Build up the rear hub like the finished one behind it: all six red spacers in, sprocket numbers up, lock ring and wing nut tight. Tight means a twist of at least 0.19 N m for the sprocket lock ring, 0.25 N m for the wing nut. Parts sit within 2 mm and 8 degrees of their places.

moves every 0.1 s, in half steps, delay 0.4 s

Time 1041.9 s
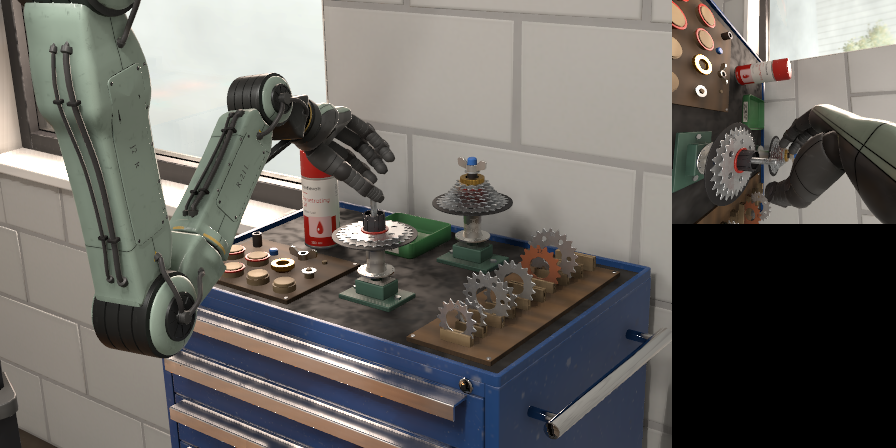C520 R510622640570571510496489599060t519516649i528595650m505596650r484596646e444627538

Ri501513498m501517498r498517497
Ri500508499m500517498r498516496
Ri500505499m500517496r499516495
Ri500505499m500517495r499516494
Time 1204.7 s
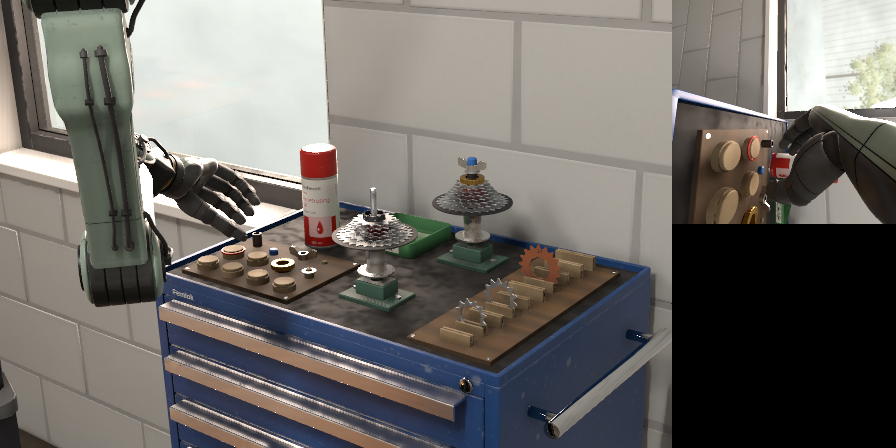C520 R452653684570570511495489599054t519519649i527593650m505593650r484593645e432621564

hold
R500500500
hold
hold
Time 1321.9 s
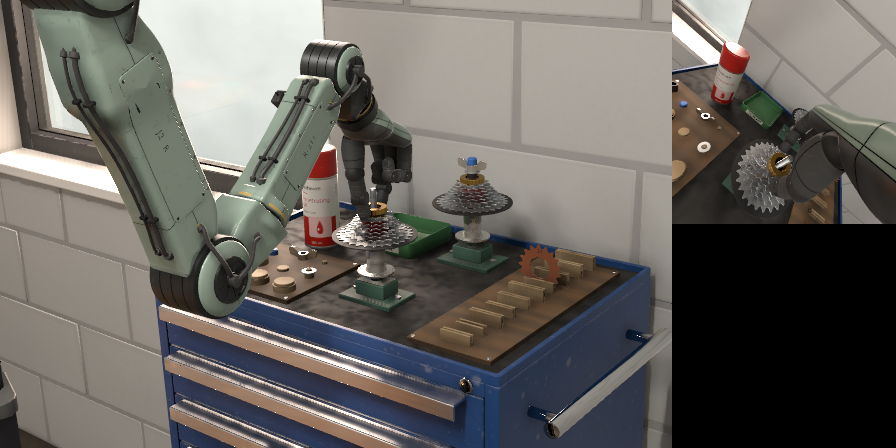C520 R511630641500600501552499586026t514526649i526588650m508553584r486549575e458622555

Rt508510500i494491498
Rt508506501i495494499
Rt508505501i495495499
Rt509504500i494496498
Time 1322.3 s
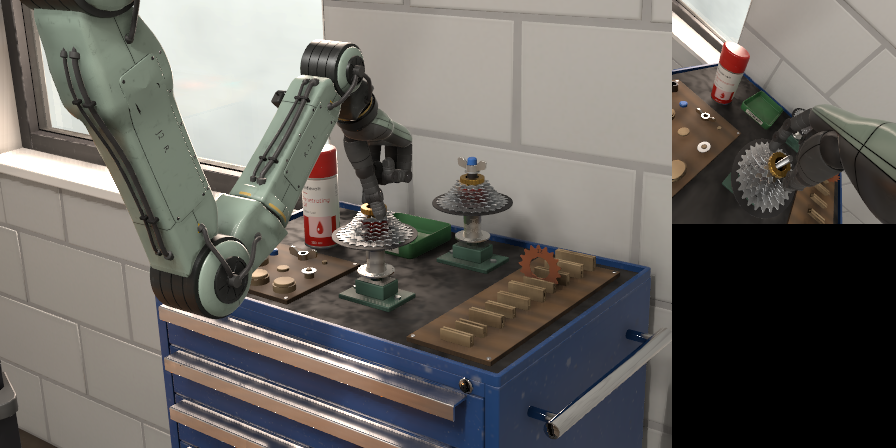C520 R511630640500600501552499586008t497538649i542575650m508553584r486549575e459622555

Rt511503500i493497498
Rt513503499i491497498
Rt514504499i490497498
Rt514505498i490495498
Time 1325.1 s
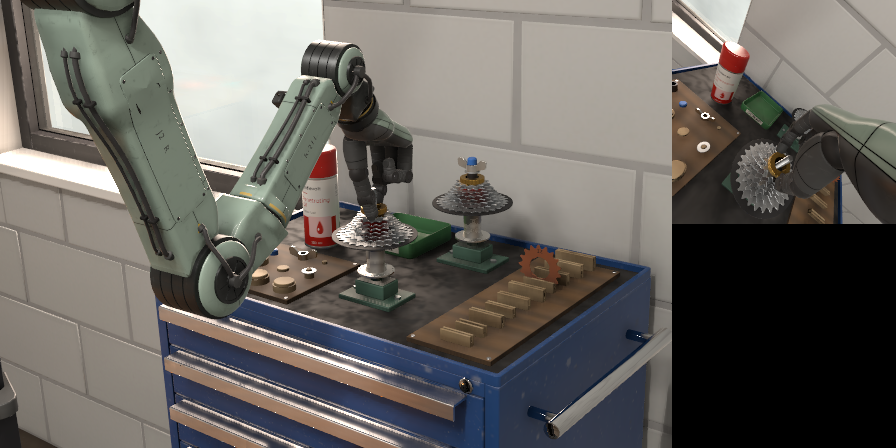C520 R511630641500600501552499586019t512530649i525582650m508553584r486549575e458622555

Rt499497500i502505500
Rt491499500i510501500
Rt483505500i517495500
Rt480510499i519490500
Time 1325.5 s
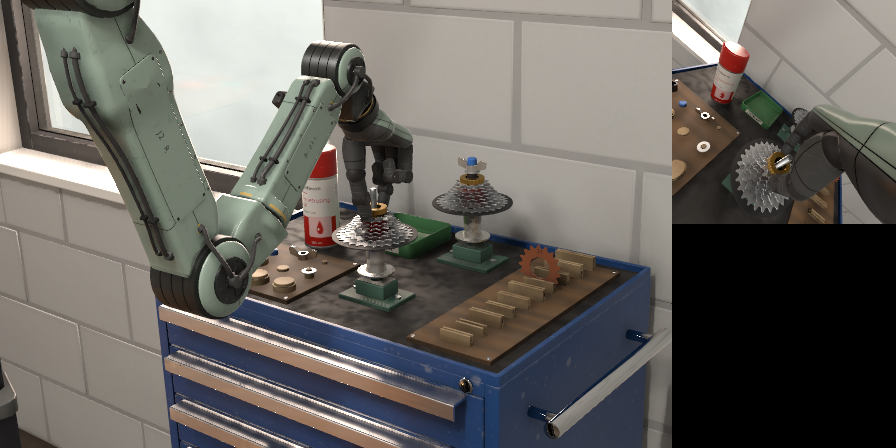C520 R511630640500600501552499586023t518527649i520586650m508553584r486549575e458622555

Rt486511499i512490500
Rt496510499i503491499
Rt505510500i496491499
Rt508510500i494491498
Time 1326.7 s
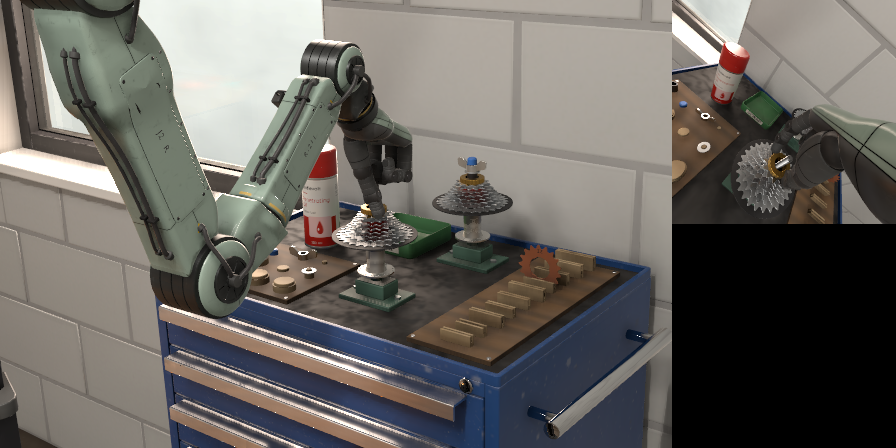C520 R511630641500600501552499586009t500537649i537577650m508553584r486549575e459622555

Rt511509498i494493498
Rt505499500i496502500
Rt503496500i499505500
Rt501496500i500505500
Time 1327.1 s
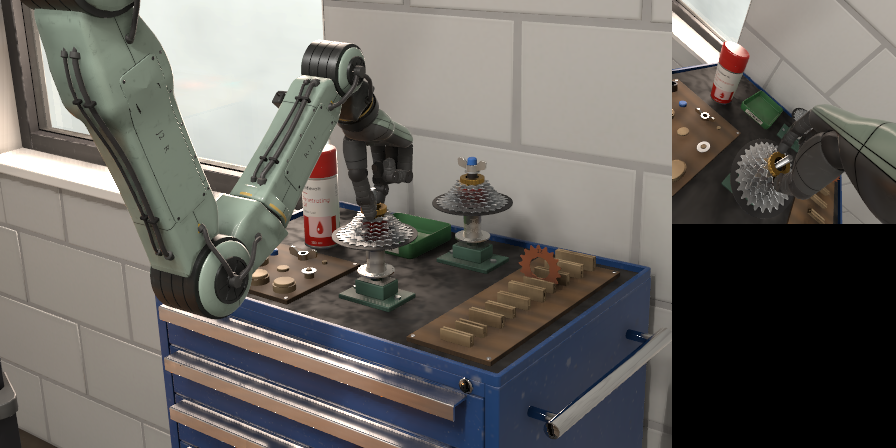C520 R511630640500600501552499586019t514530649i524583650m508553584r486549575e459622555

Rt494498500i506503500
Rt485503500i514498500
Rt480508500i519492500
Rt483511499i516489500
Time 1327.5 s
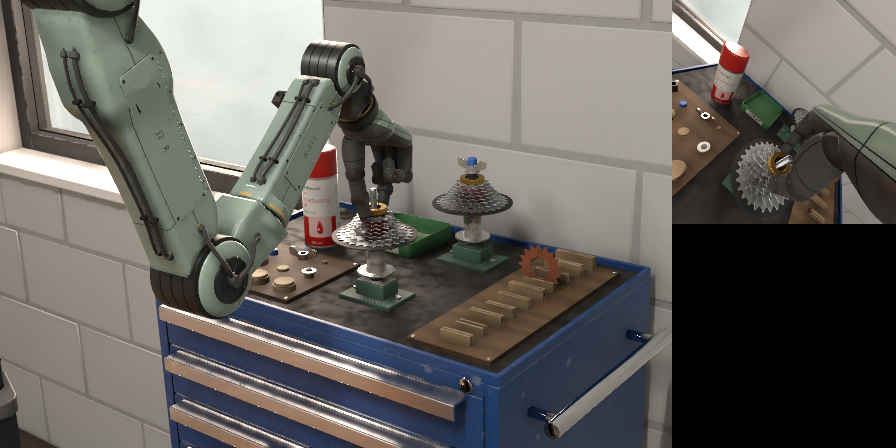C520 R511630641500600501552499586025t519526649i520587649m508553584r486549575e458622555

Rt493511499i507490500
Rt503511499i499491499
Rt508510500i494491498
Rt509506501
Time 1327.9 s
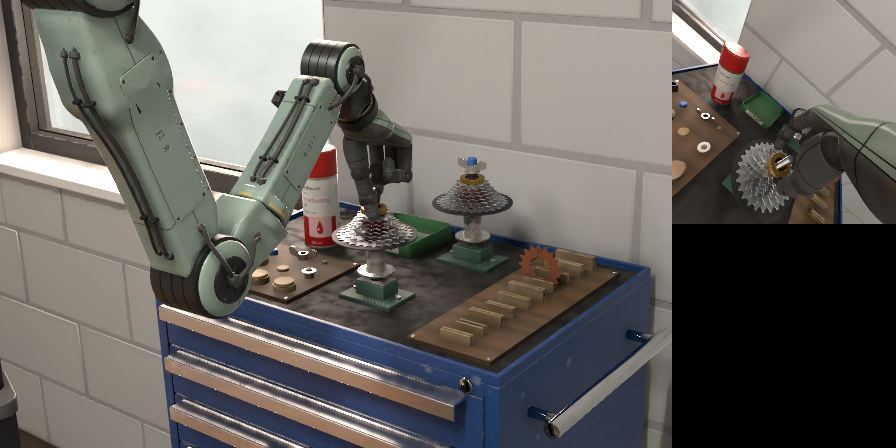C520 R511630641500600501552499586016t497532649i541581650m508553584r486549575e459622555

Rt508504501i495495499
Rt509503501i494496499
Rt510503500i493497499
Rt512503499i492497498
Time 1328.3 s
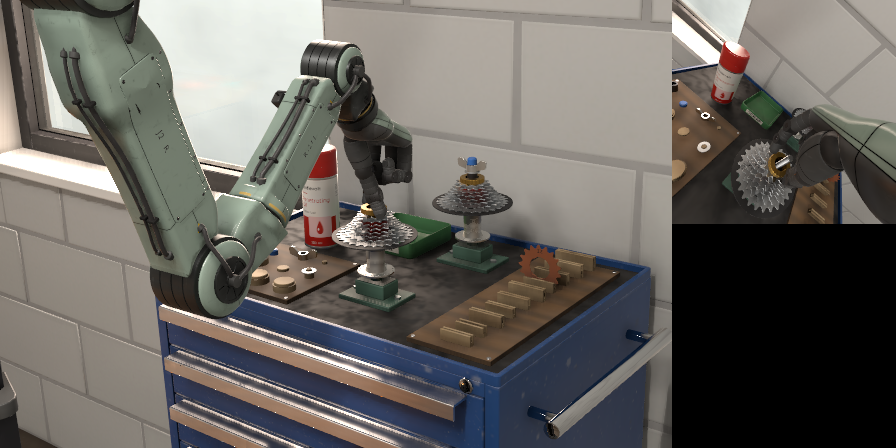C520 R511630640500600501552499586004t498540648i540574649m508553584r486549575e459622555

Rt514503499i491497498
Rt515505498i491496498
Rt514507498i491495498
Rt512508498i493493498
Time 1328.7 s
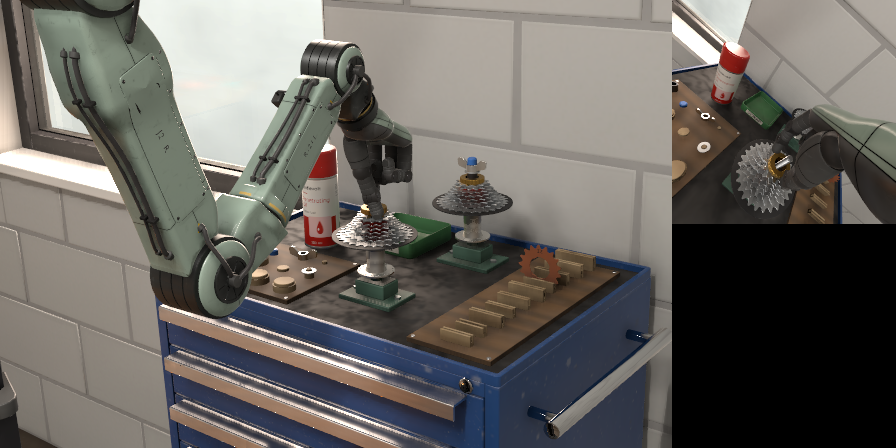C520 R511630641500600501552499586010t502536649i535577650m508553584r486549575e459622555

Rt506500500i495501500
Rt504498500i498504500
Rt502496500i499505500
Rt498497500i503504500
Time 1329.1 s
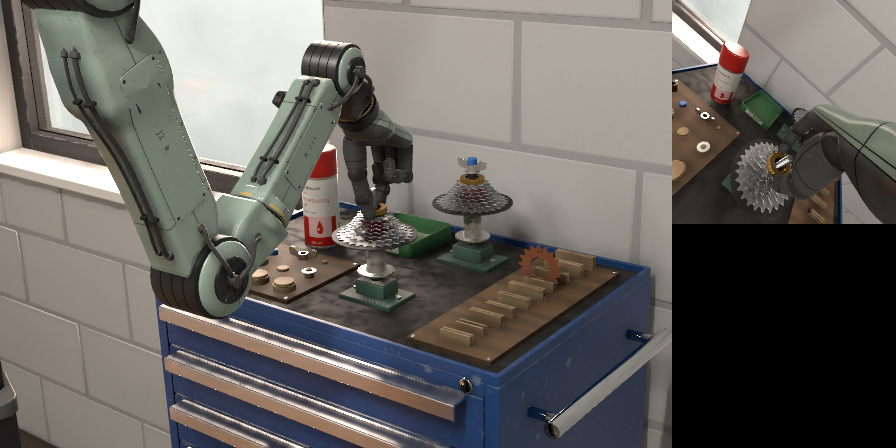C520 R511630640500600501552499586019t514530649i523583650m508553584r486549575e459622555

Rt489500500i511500500
Rt481506500i518494500
Rt481511499i518490500
Rt489511499i511490500
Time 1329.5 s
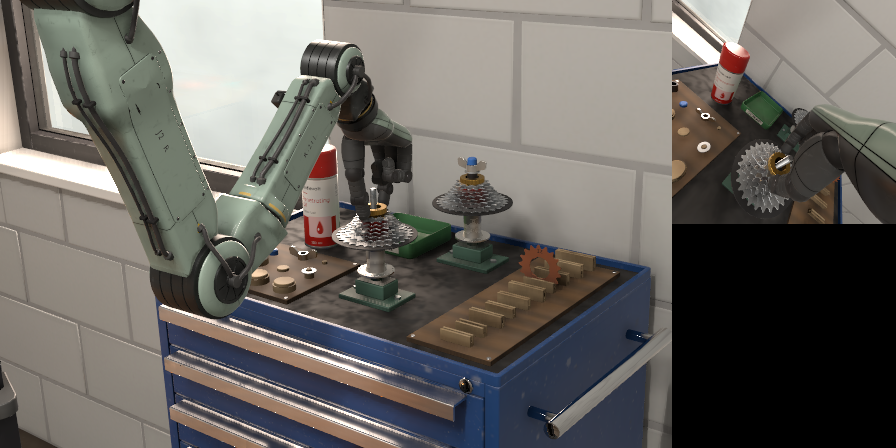C520 R511630641500600501552499586025t519526649i520587650m508553584r486549575e458622555

Rt499510499i502491499
Rt506510500i495490498
Rt508509500i494491498
Rt508505501i495495499
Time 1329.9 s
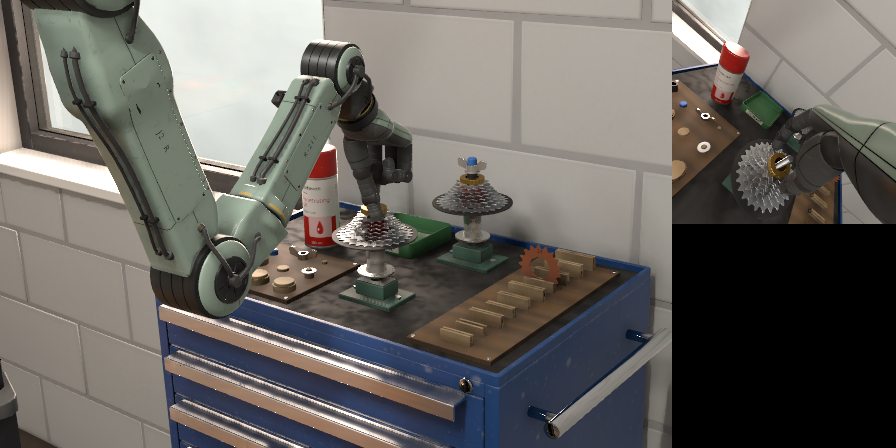C520 R511630641500600501552499586013t496535649i542579650m508553584r486549575e459622555

Rt509504501i495496499
Rt511503500i494497498
Rt512503499i493497498
Rt513503499i491497498
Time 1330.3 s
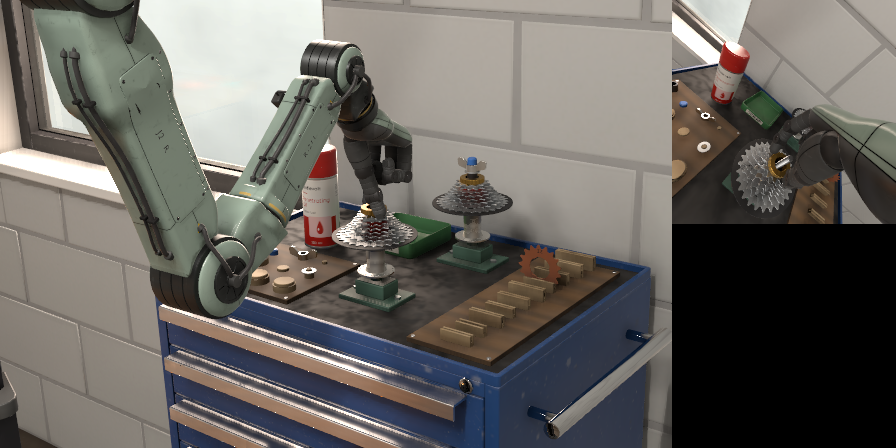C520 R511630640500600501552499586005t498540649i540574650m508553584r486549575e459622555

Rt513504498i490496498
Rt514506498i491495498
Rt512508498i492494498
Rt510509498
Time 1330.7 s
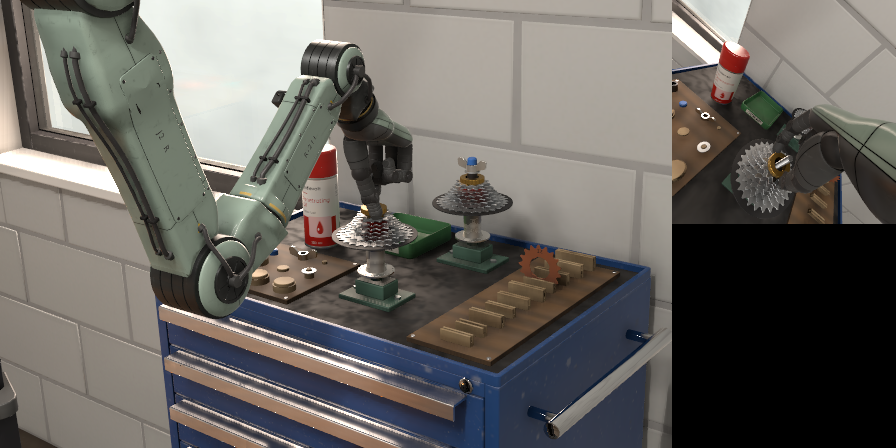C520 R511630641500600501552499586012t504535649i534579650m508553584r486549575e459622555

Rt505499500i497503500
Rt502496500i499506500
Rt500496500i501505500
Rt492498500i507502500
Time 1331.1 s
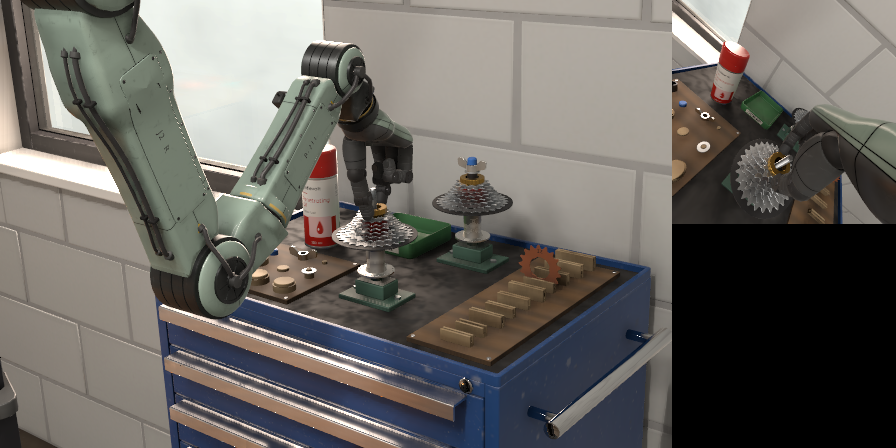C520 R511630640500600501552499586019t516530649i522583650m508553584r486549575e459622555

Rt484503500i516496500
Rt480509500i519491500
Rt485511499i514489500
Rt495511499i505491500
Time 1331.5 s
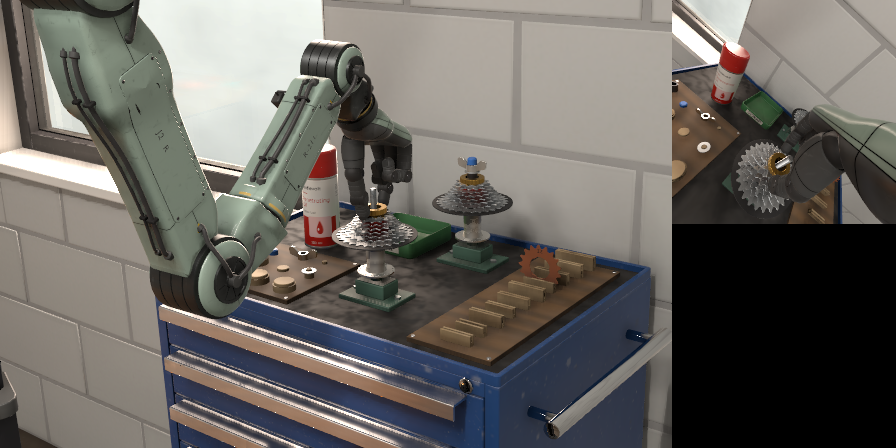C520 R511630641500600501552499586026t516526649i523588650m508553584r486549575e459622555

Rt504511500i498491499
Rt508510500i494491498
Rt508506501
Rt508504501i495495499
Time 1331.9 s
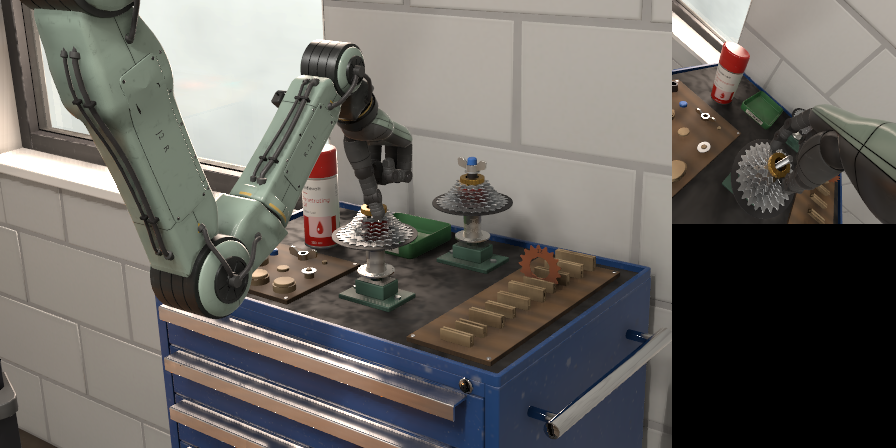C520 R511630641500600501552499586010t496536649i543577650m508553584r486549575e459622555

Rt509503500i494496498
Rt511503499i492497498
Rt513503499i491498498
Rt515504499i491497498
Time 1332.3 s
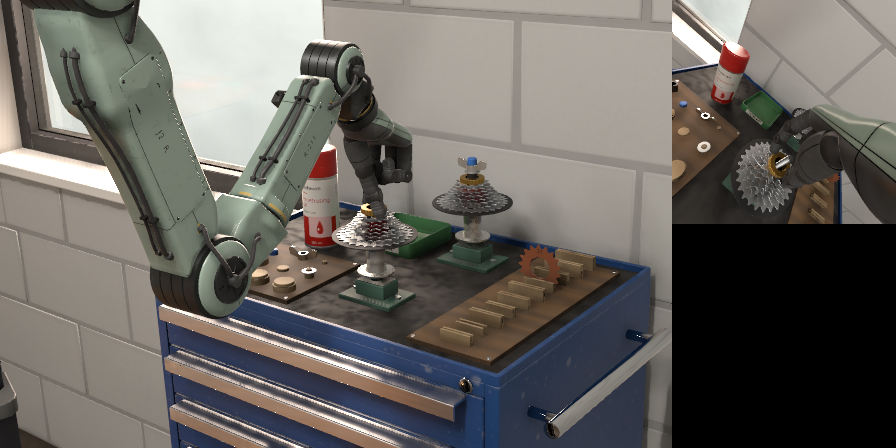C520 R511630640500600501552499586006t499539649i539574650m508553584r486549575e459622555

Rt515506499i491496498
Rt514507498i492494498
Rt511509498i493493498
Rt506500499i496501500
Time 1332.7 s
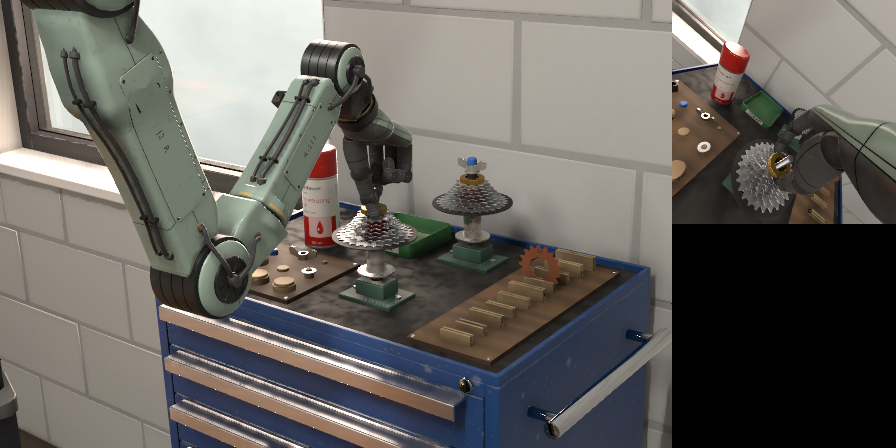C520 R511630641500600501552499586014t505533649i532580650m508553584r486549575e459622555

Rt503497499i498504500
Rt502496500i500505500
Rt496498500i505503500
Rt487502500i513499500
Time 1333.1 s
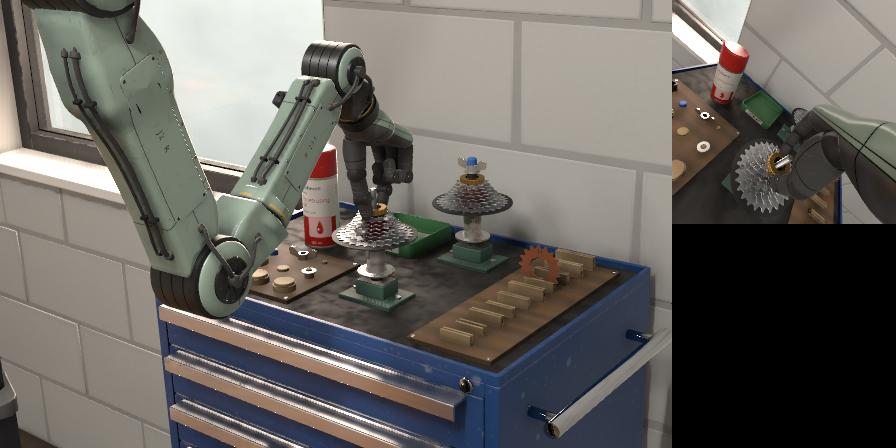C520 R511630640500600501552499586020t517529649i521583649m508553584r486549575e459622555

Rt480508500i518493500
Rt482511499i517490500
Rt491510499i509490500
Rt500510500i500491499
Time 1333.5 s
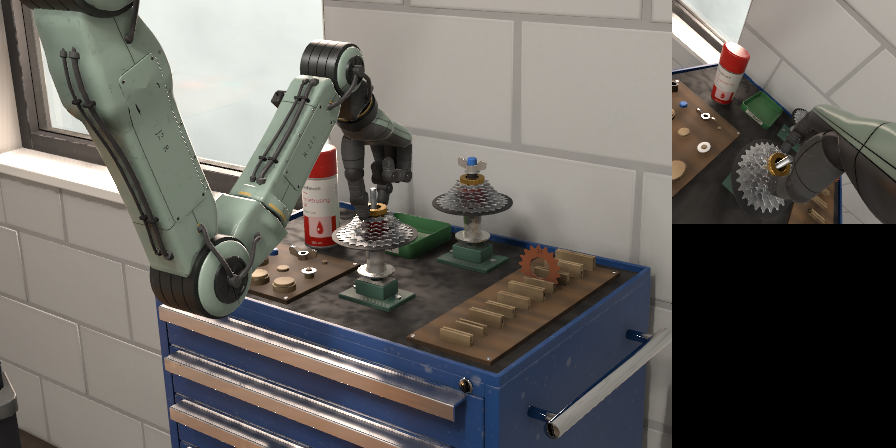C520 R511630641500600501552499586025t513526649i527587650m508553584r486549575e459622555

Rt507510501i495490499
Rt508509500i494492498
Rt508505501i495495499
Rt509504500i495496498
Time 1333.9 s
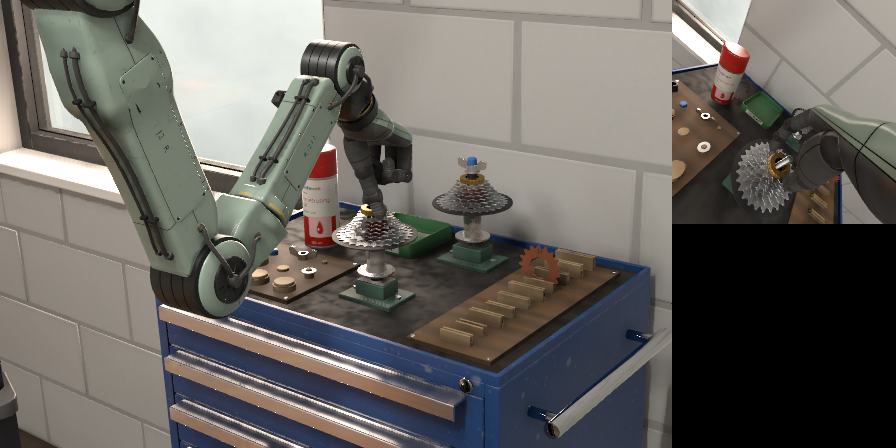C520 R511630641500600501552499586009t496537648i543577650m508553584r486549575e459622555

Rt511503500i494497498
Rt513503499i492498498
Rt514503499i491497498
Rt514505498i490496498
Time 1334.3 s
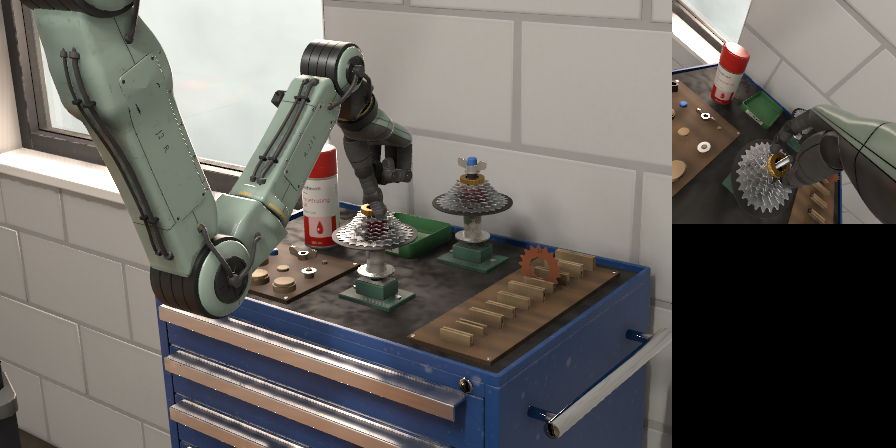C520 R511630641500600501552499586007t499538649i539575650m508553584r486549575e459622555

Rt514506498i491495498
Rt512508498i492494498
Rt509509498
Rt504498500i498503500
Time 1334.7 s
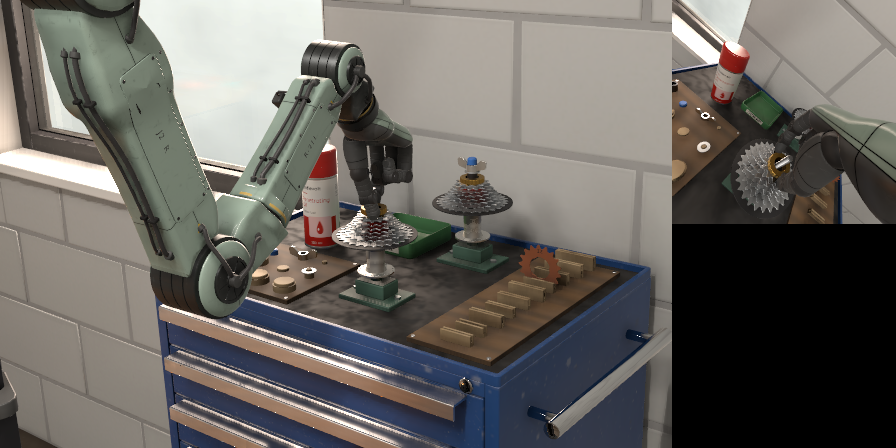C520 R511630641500600501552499586016t508532649i531580650m508553584r486549575e459622555

Rt502496500i499506500
Rt499497500i502505500
Rt490499500i509501500
Rt482505500i517495500
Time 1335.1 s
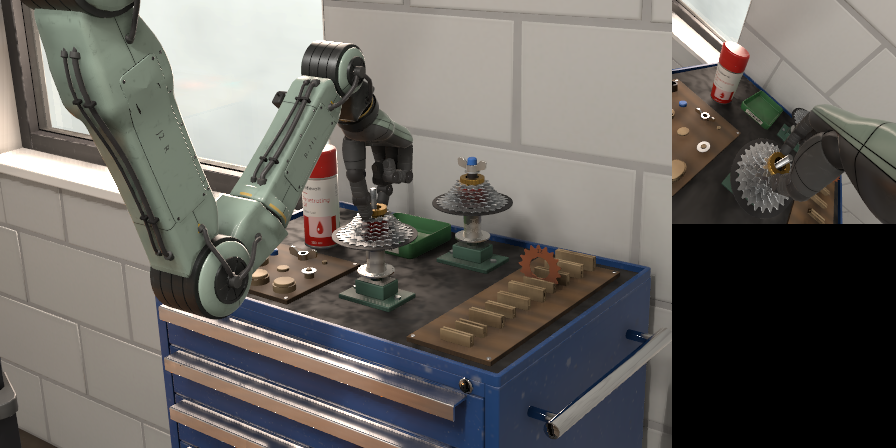C520 R511630640500600501552499586021t518529649i520584649m508553584r486549575e458622555

Rt480510499i518490500
Rt487511499i512490500
Rt497510500i504491500
Rt505510500i497491499
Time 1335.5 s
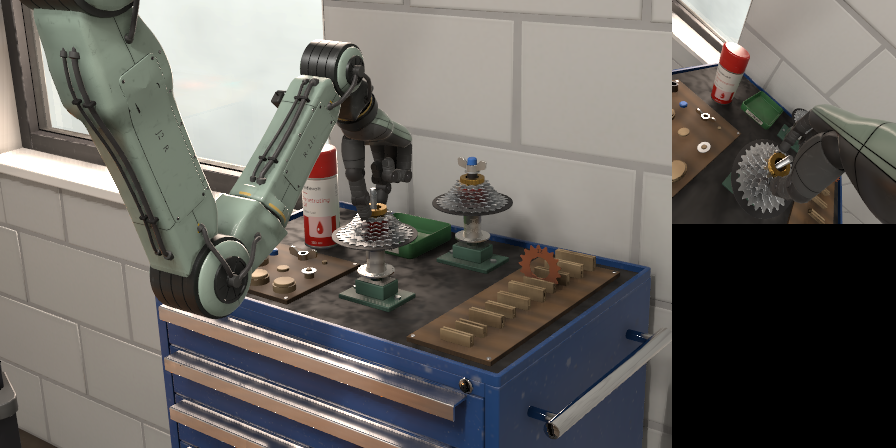C520 R511630641500600501552499586025t512526649i527587650m508553584r486549575e459622555

Rt508510500i494491498
Rt508506501i495494499
Rt509504501i495496499
Rt509502500i495498499
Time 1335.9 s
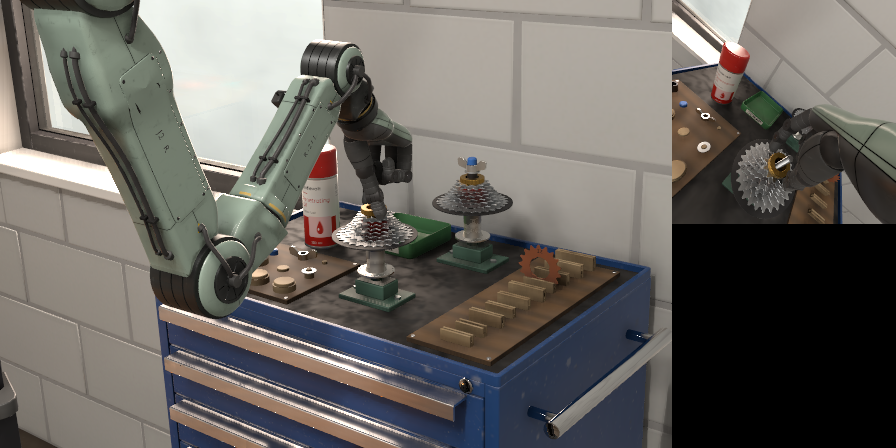C520 R511630641500600501552499586007t497538649i542575650m508553584r486549575e459622555

R500502500t511501499i493499498
Rt513502499i492499498
Rt513503499i491498498
Rt514505499i491497499
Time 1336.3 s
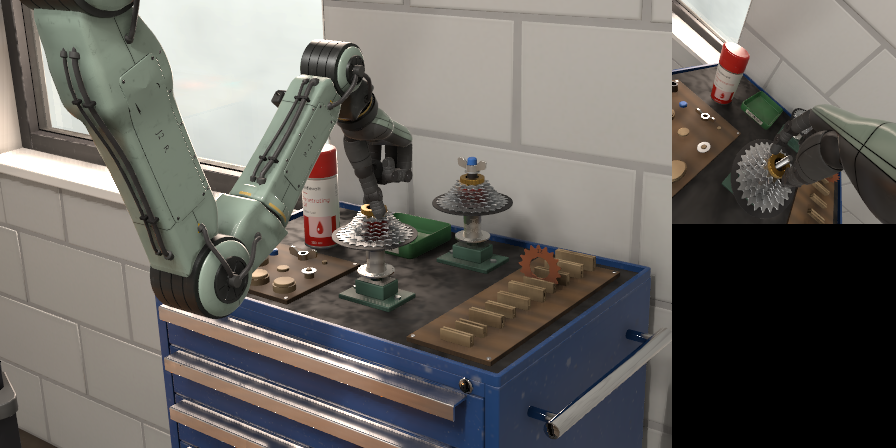C520 R511630640500600501552499586006t501539649i537574650m508553584r486549575e459622555

Rt513506499i492495499
Rt510506498i494495499
Rt504496500i496504500
Rt502494500i499507500
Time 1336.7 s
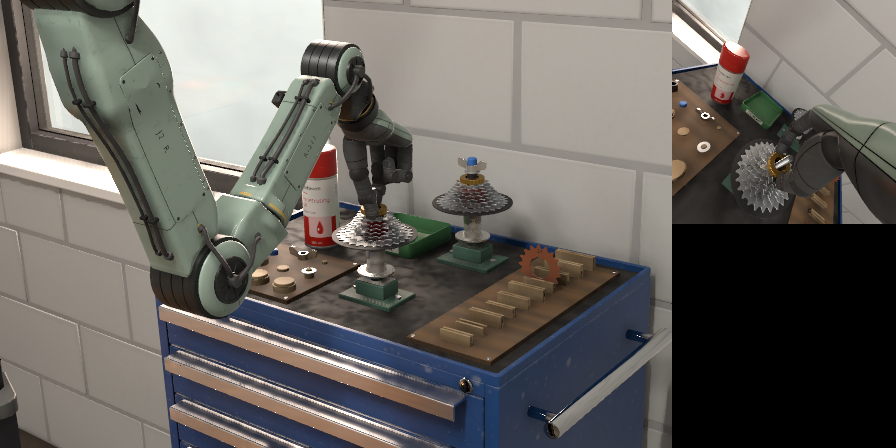C520 R511630640500600501552499586014t510533649i528580649m508553584r486549575e459622555

Rt500494500i500507500
Rt494497500i506504500
Rt485502500i514498500
Rt480508500i519492500
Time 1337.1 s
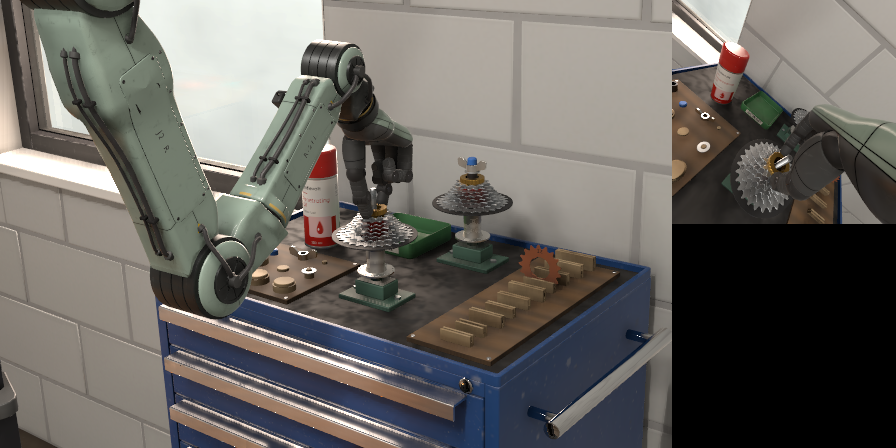C520 R511630640500600501552499586021t518529649i520584650m508553584r486549575e459622555

Rt483510499i516490500
Rt493510499i507490500
Rt503510500i499491499
Rt508511500i494490498
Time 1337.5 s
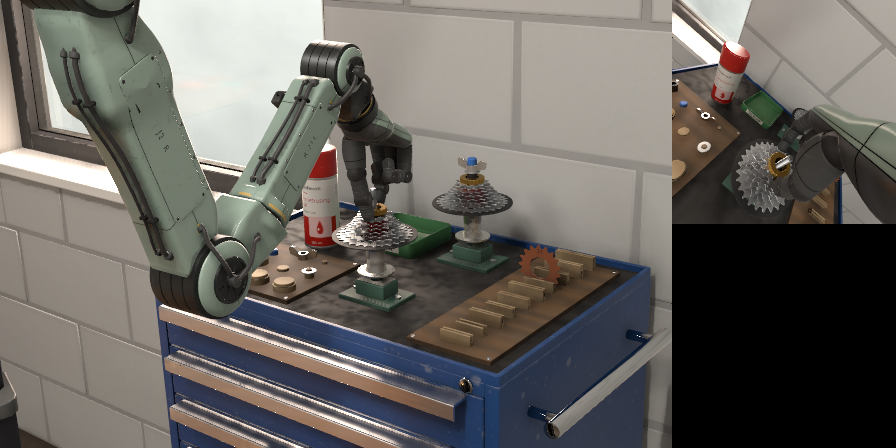C520 R511630640500600501552499586023t507527649i531586650m508553584r486549575e458622555

Rt509506501
Ri495495499
Rt509504501i494496499
Rt511503500i493497499
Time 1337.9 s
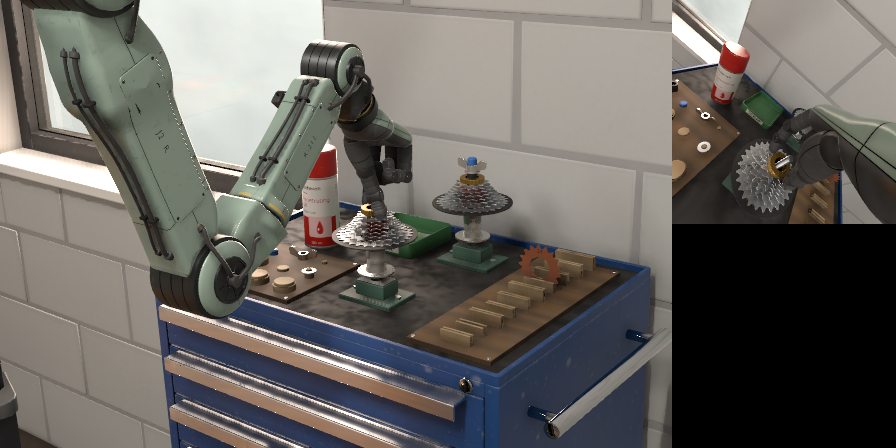C520 R511630641500600501552499586006t497539649i541574649m508553584r486549575e458622555

Rt512503499i492497498
Rt514503499i491497498
Rt514505498i490496498
Rt513506498i491495498
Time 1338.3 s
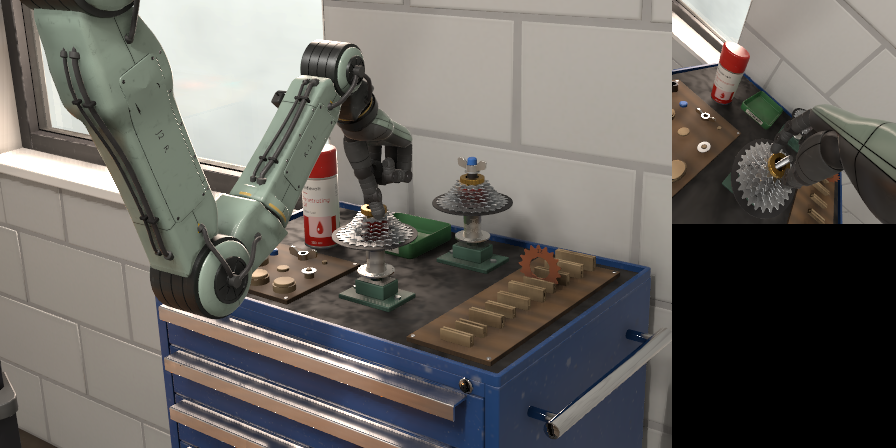C520 R511630641500600501552499586008t500538649i537576650m508553584r486549575e459622555

Rt511508498i493493498
Rt506499500i495501500
Rt503497500i498504500
Rt501494500i499507500
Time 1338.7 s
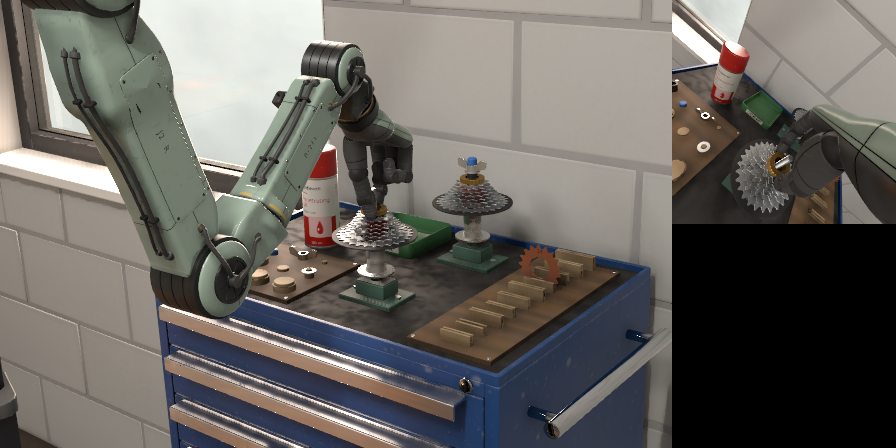C520 R511630640500600501552499586018t512531649i526582650m508553584r486549575e459622555

Rt497496500i503504500
Rt489500500i511500500
Rt482506500i518494500
Rt481511499i518490500
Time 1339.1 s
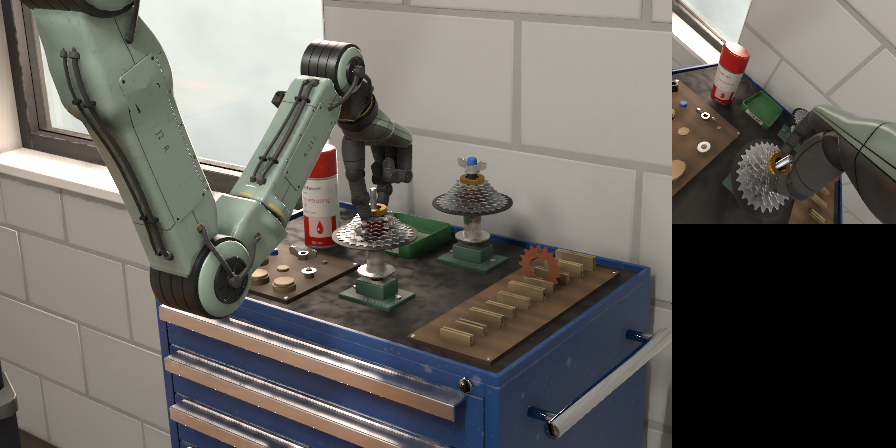C520 R511630640500600501552499586022t518528649i520585650m508553584r486549575e458622555

Rt489511499i511490500
Rt499510499i502491499
Rt506510500i496491498
Rt508509500i494491498
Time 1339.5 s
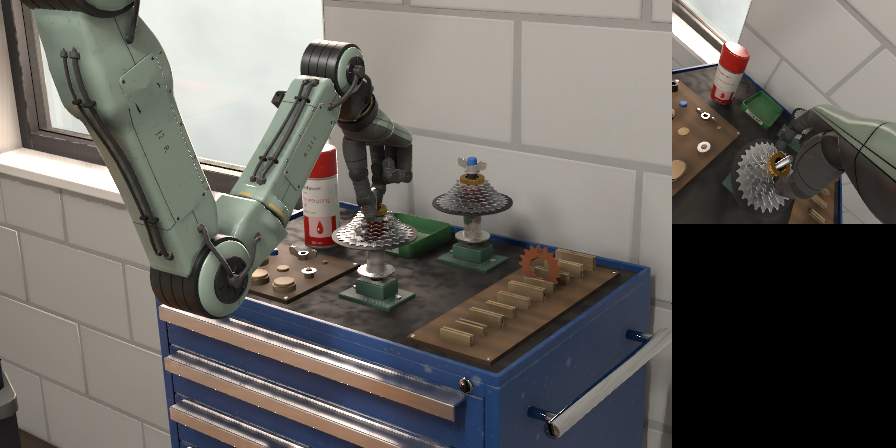C520 R511630641500600501552499586018t500531649i539582650m508553584r486549575e458622555

Rt508505501i495495499
Rt509504501i495496499
Rt509502500i494497498
Rt511501499i492498498
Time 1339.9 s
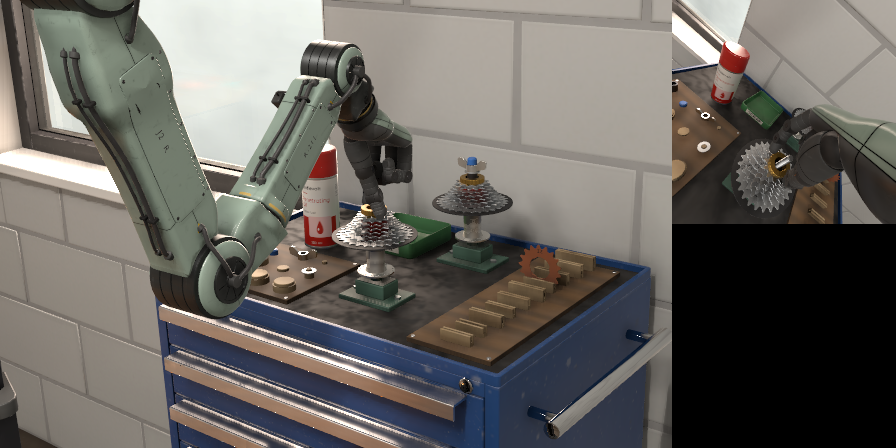C520 R511630640500600501552499586005t498540649i540574649m508553584r486549575e458622555

Rt513501499i491497498
Rt514502499i490497498
Rt515504499i491495498
Rt514505499i492494498
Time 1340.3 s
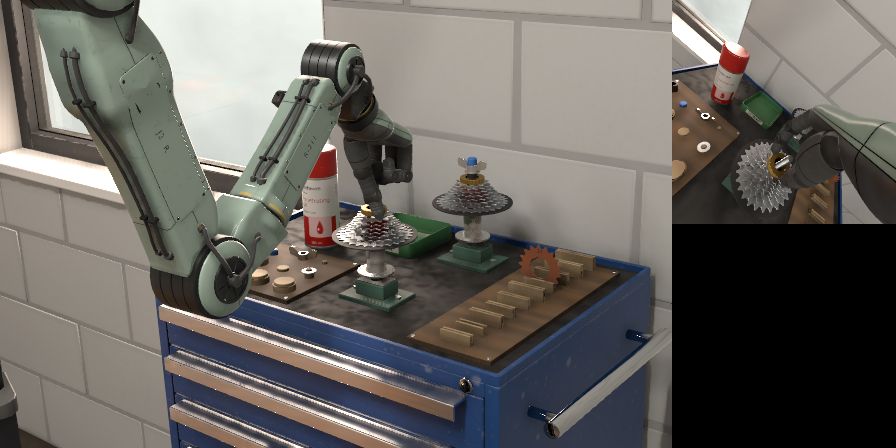C520 R511630641500600501552499586009t502538649i535578650m508553584r486549575e459622555

Rt513506499
Rt509496500i497503500
Rt507494501i498506501
Rt504495500i500506500
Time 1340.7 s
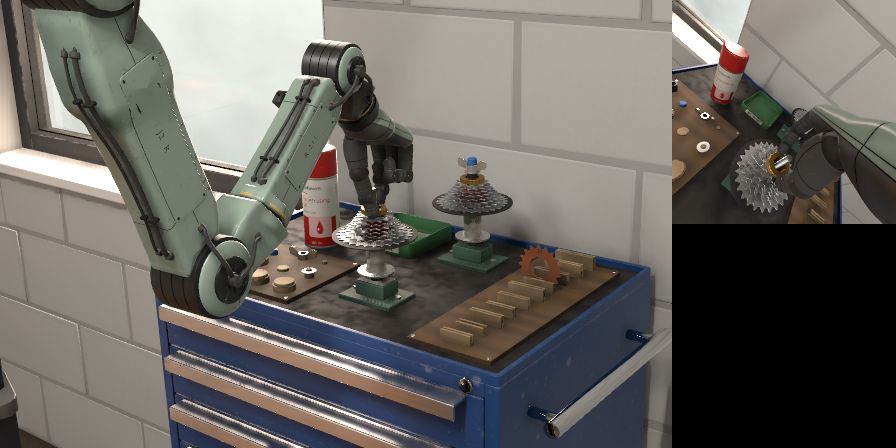C520 R511630640500600501551499586016t510533648i525582649m508553584r486549575e459622555

Rt493498500i507502500
Rt484503500i516497500
Rt480509500i519491500
Rt485511500i514489500
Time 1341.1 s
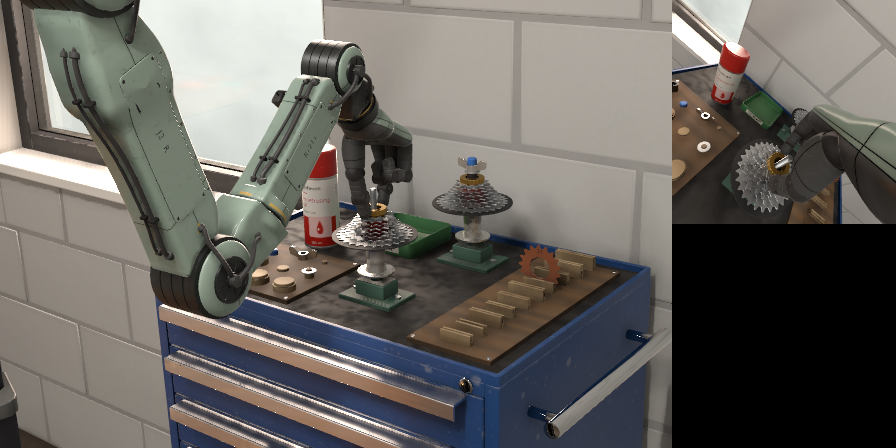C520 R511630640500600501551499586024t518527649i520586650m508553584r486549575e459622555

Rt495511499i505491499
Rt504510500i498491499
Rt507510501i494491499
Rt508506501i495494499
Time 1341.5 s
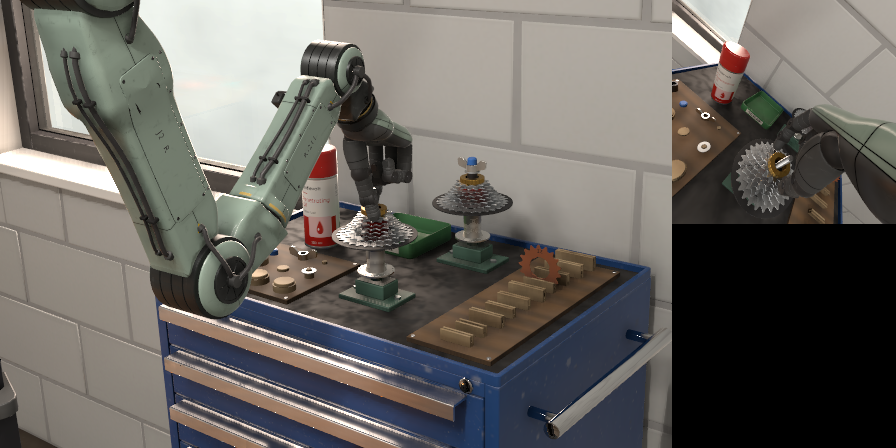C520 R511630640500600501552499586017t499531649i539582650m508553584r486549575e458622555

Rt508504501
Rt510503500i495496498
Rt512502500i493497498
Rt514502499i491498498
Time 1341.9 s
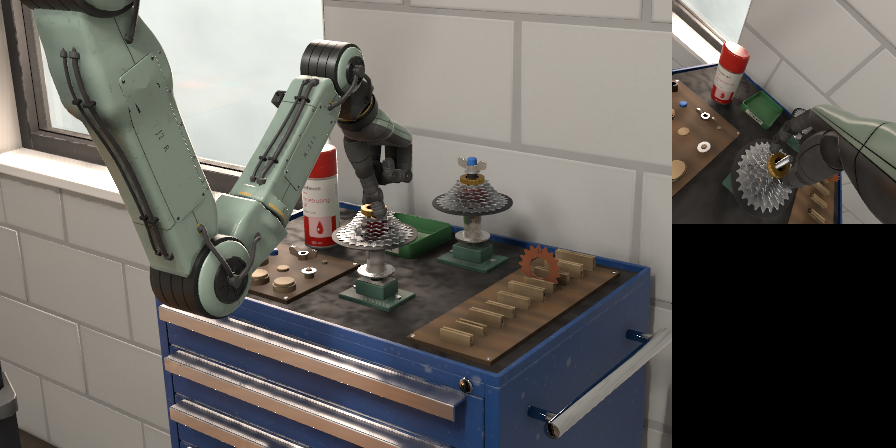C520 R511630640500600501552499586005t498540649i540574650m508553584r486549575e458622555

Rt516502499i490498498
Rt517503499i490496498
Rt517504500i491495498
Rt515505500i493494499
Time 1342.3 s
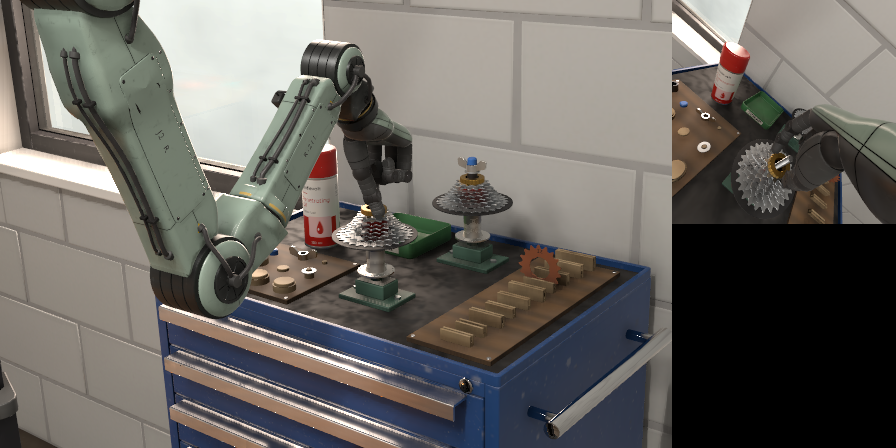C520 R511630641500600501551499586009t500538648i536577650m508553584r486549575e459622555

Rt509496501i495503500
Rt507493501i498506500
Rt505492501i499507500
Rt497496500i505504500
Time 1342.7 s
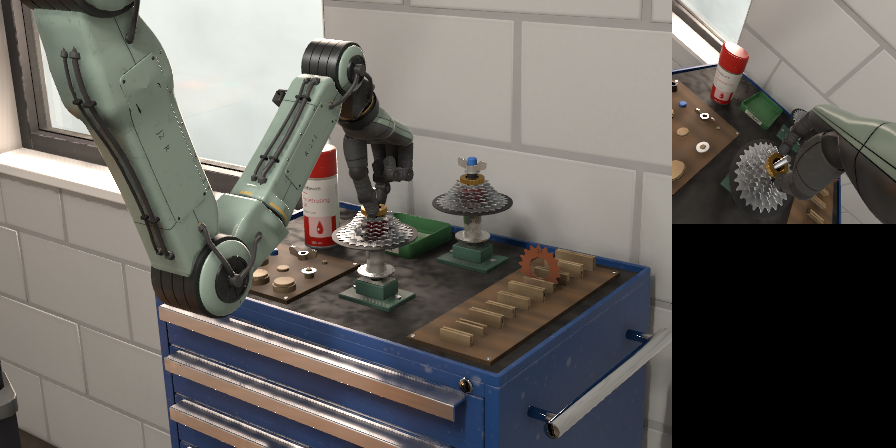C520 R511629640500600502551499586015t511534648i523581649m508553584r486549575e459622555

Rt488501500i513499500
Rt481507500i519493500
R500498500t482511499i517490500
Rt491511499i509490500
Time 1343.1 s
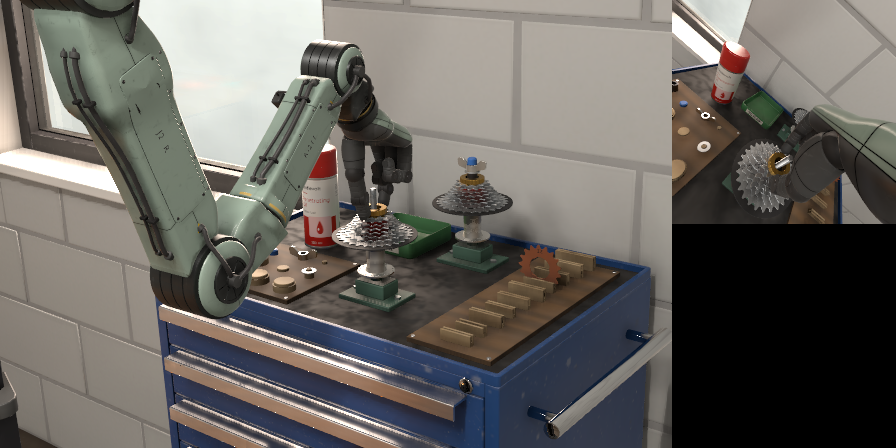C520 R511630641500600501552499586025t518526649i520588650m508553584r486549575e459622555

Rt501510500i500491500
Rt507510501i495490499
Rt508509500i494491498
Rt508505501i495495499
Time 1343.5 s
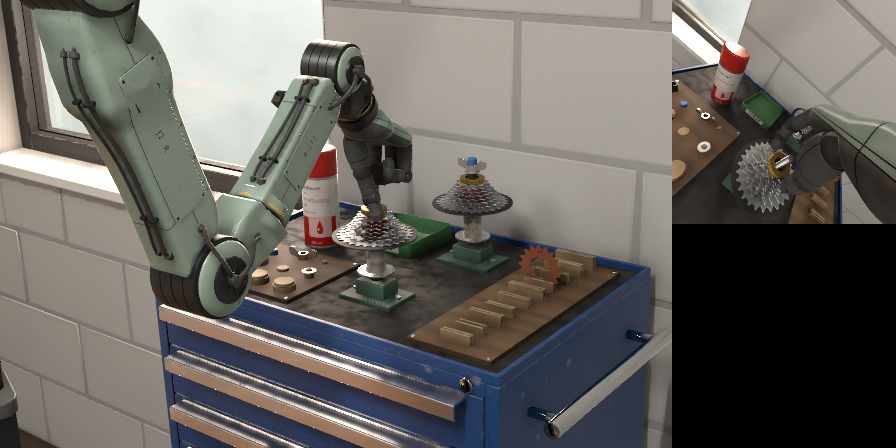C520 R511630641500600501552499586014t497534649i542580650m508553584r486549575e459622555

Rt509504500i495496498
Rt510503500i493497498
Rt513502500i492498498
Rt515502499i490498498
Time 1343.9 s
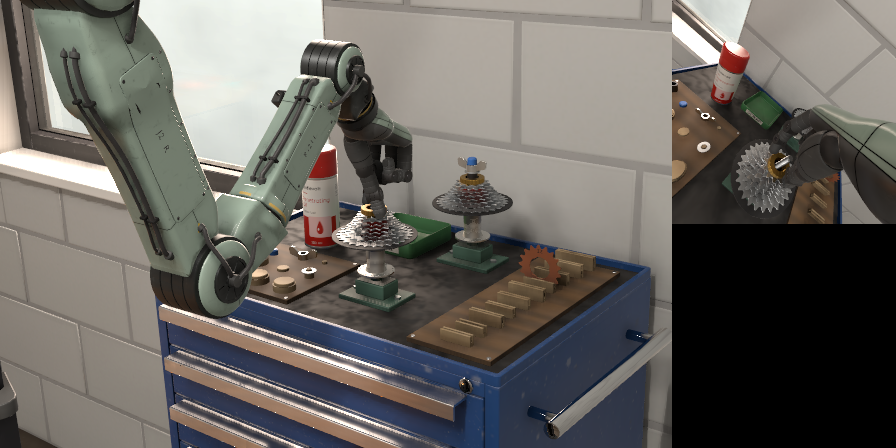C520 R511630640500600501552499586005t499540649i540573650m508554584r486549575e459622555

Rt517502499i490497498
Rt517503499i491496498
Rt516505500i493495499
Rt512505500
